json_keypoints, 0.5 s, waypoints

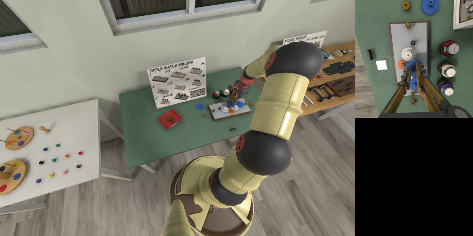R 559 -267 96, 0 1 -100, 99 14 0, 13. Base. Camera 42 182 887, 47 -4 -88, -9 -100 0
{"arm": {"points": [559.3, -268.2, 215.5, 542.8, -269.8, 95.5, 575.8, -265.0, 95.5]}, "base": [0.0, 0.0, 0.000]}

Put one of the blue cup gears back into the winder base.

{"arm": {"points": [560.0, -268.6, 212.3, 545.7, -270.4, 92.3, 574.7, -266.2, 92.4]}}
